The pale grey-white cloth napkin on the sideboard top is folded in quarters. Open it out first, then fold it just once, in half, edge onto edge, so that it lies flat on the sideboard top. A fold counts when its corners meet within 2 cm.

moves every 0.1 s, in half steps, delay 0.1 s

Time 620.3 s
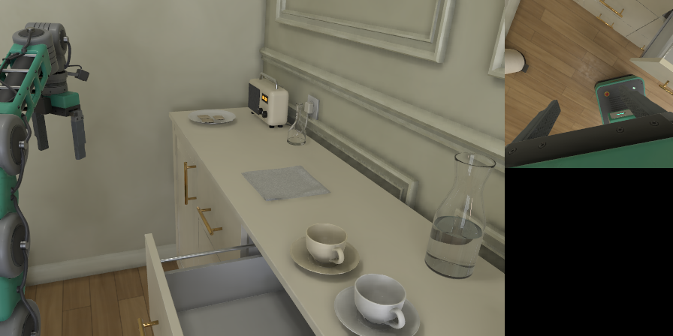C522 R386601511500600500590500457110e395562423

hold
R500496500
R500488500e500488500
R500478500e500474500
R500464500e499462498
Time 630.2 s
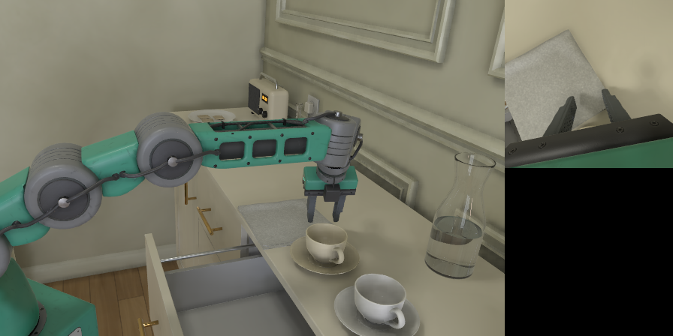C522 R547628487504592539600496499045e467560420

R540508497518530505500
R526506499512520503500
hold
hold
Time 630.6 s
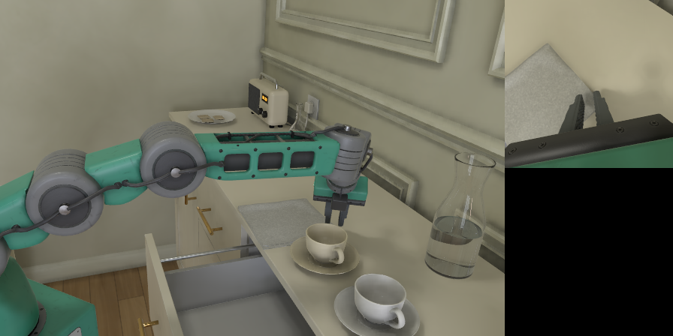C522 R554629486508588546598500481019e469563417

hold
hold
R500516500
R498530501
R500532500
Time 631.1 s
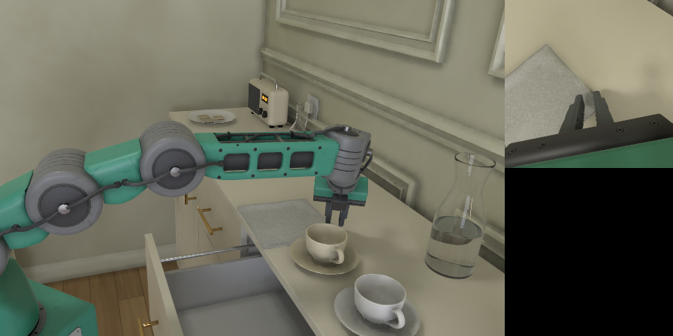C522 R554630486509588547598500481019e469563417

R500520500
hold
hold
hold
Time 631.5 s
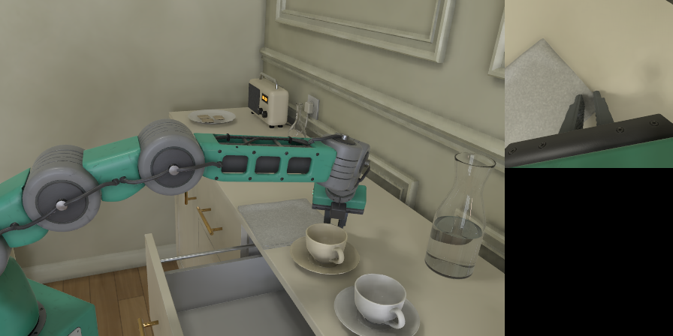C522 R553634486509588547598500481019e468562417

R500504500498502501497
hold
hold
R500504500500500500496
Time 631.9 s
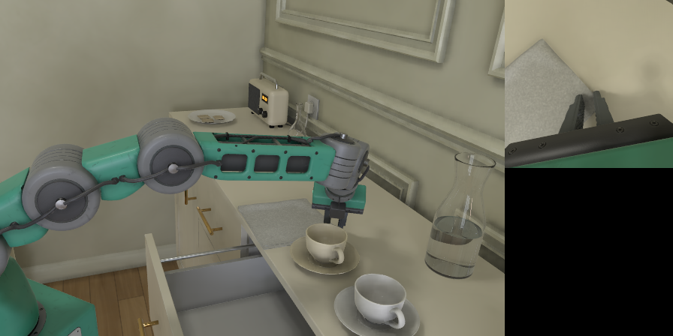C522 R554634486509588546598500481016e468562417

hold
R497504499500500500497
hold
R500504500498500501497
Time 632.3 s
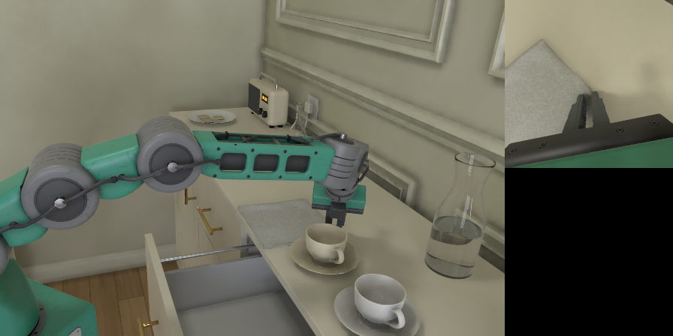C522 R554634486510588546598499481012e468561417

R500504500
R500504500501500502497
hold
R500504500500500500497
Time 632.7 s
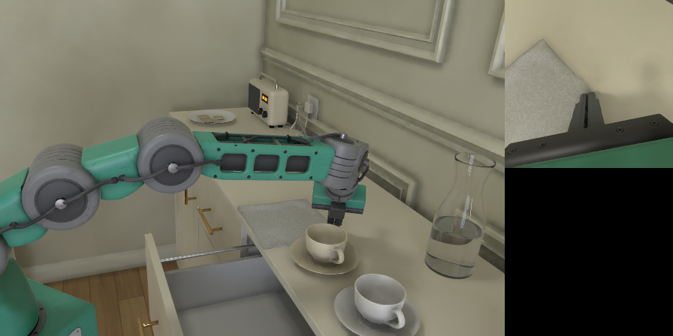C522 R554634486509588546598500481002e468561417

hold
hold
R498502501
R495486502
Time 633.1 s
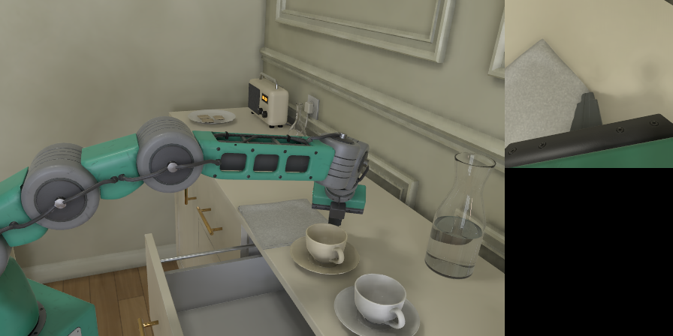C522 R554634486510588546598499481000e468561417

R489468509
R481454517
R475456522
R481472517
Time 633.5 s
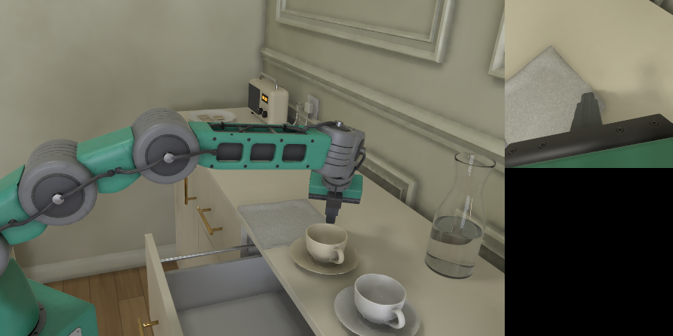C522 R551628489510588546598500481000e466558418

R491488509
hold
hold
hold
R510506489500500500524
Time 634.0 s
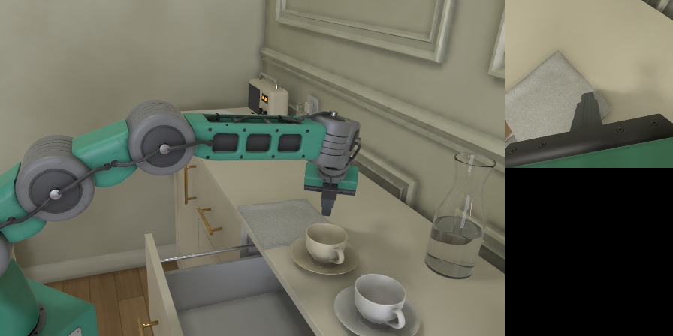C522 R549625490509588546598500481000e464555418

R519514478
R520524476
R513528485
R508528492
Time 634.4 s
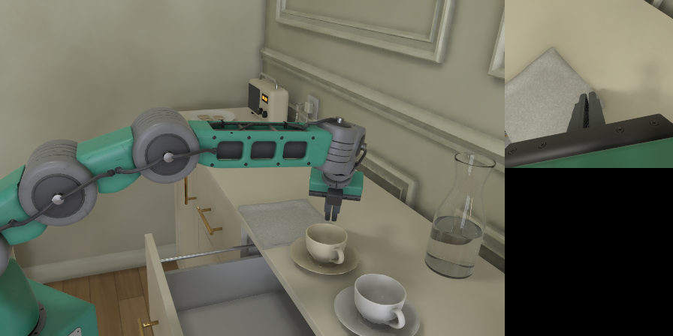C522 R552628487509588546598500481008e466558417

R503526497
R501518497
R500508500
R500508500
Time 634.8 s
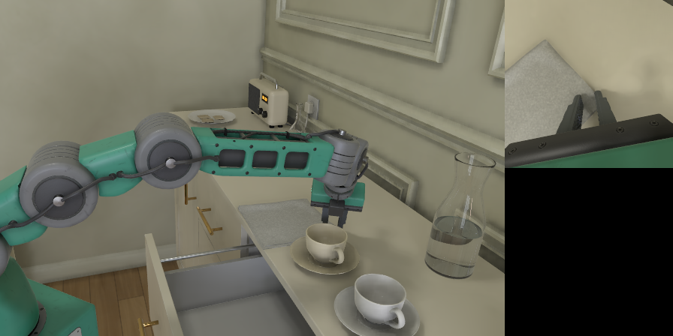C522 R553633486509588546598500481024e467560417

R500514500
R500512500
R500508500
hold
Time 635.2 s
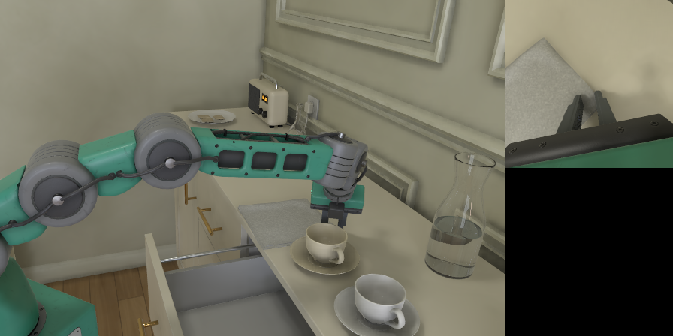C522 R553634486510588546598499481024e467560417

R498508501499500503497
hold
hold
R498508501500500500500
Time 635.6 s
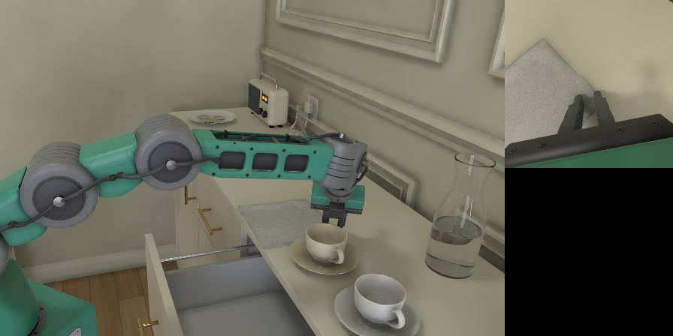C522 R553634486509588546598500481021e467560417

R498508501500500500497
hold
R498508501499500503497
hold
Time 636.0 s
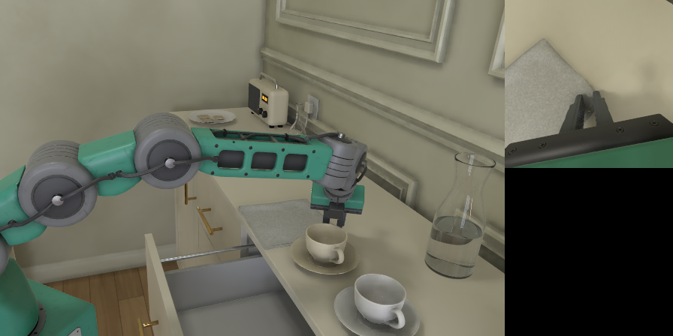C522 R553634486510588546598499481016e467560417

R497508499498500501497
R497508499500500500500
R497508499500500500497
hold
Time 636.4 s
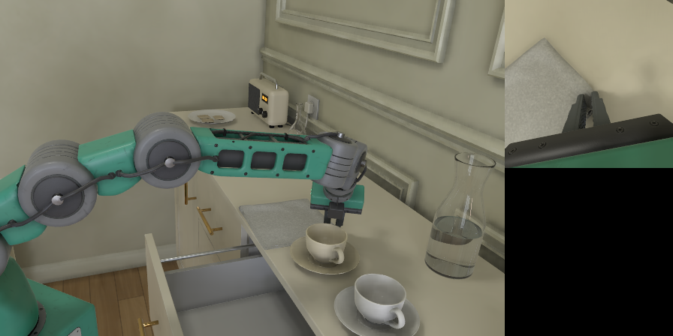C522 R553634486510588546598499481010e467559417

R498508501499500503497
hold
hold
hold
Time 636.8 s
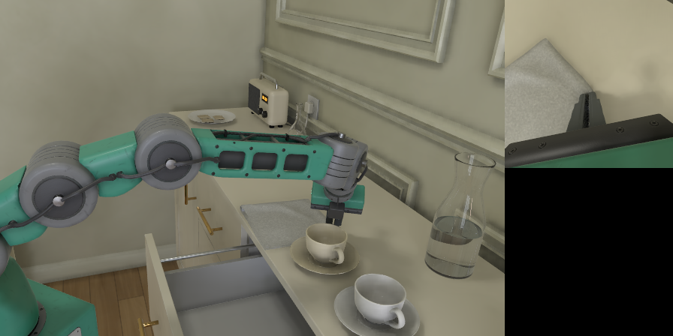C522 R553634486509588546598500481005e467560417

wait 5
R494490505
R487470510
R480454520500500500497
R475452522
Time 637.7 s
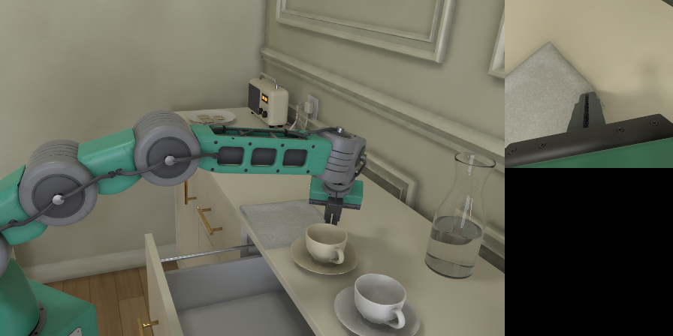C522 R552630487509588546598500480004e467559417

R481472517
R492490508500498500509
hold
R499502498500500500497
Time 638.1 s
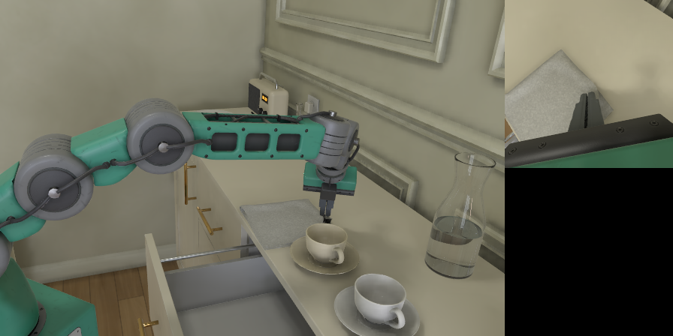C522 R549626490509588546598500481001e464554419

hold
R500500500
hold
hold
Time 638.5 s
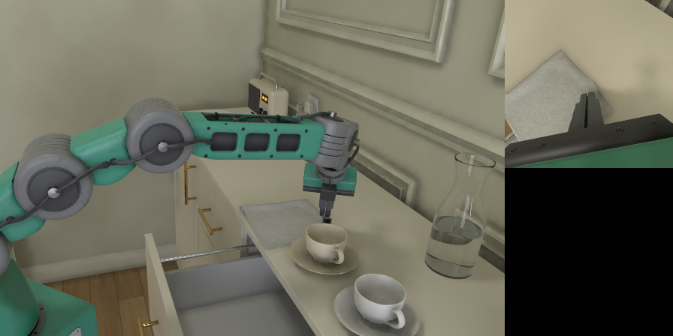C522 R549626490509588546598500481001e464554418

hold
R491484509485504500500
R480466520470508500509
R470454531462512499500
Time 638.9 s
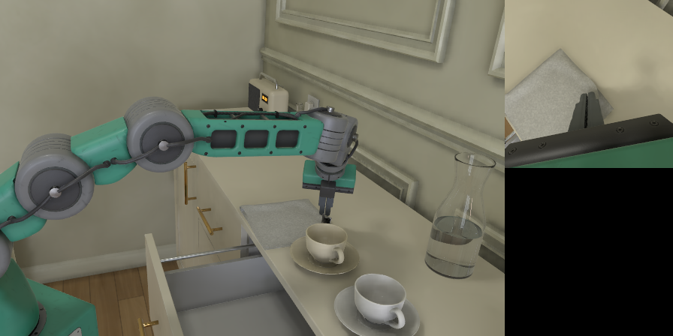C522 R548624491510591540598499479001e463554420

R463456534462514499500
R449452542468516501500
R434450553475518502500
R420456562487518506500
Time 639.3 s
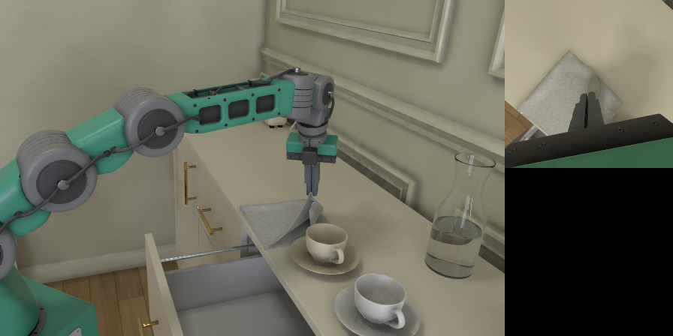C522 R539615499512598517595494470002e458553431

R412464563499518507500
R408474565506518508500
R407484567506518508500
R414502573503516507500
